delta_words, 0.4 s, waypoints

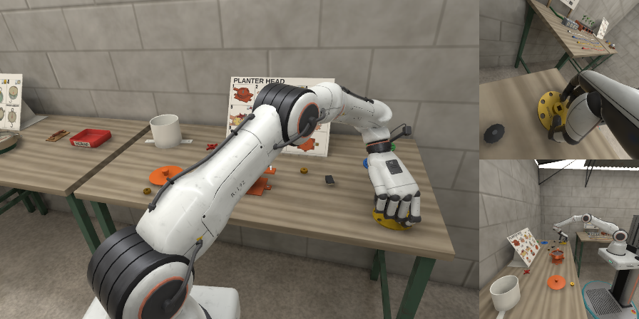R 393 623 661, 0 100 0, 22 0 -98, 23, tips 23 36 155, 24 99 157, 9 62 106, -14 57 94, -30 55 84. Base. Camera 627, -4 52 86, 100 7 0

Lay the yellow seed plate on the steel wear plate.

R near 1 tipnear 1 close 8t501504500i500492500m500500500r500501499l500500500 B500499500
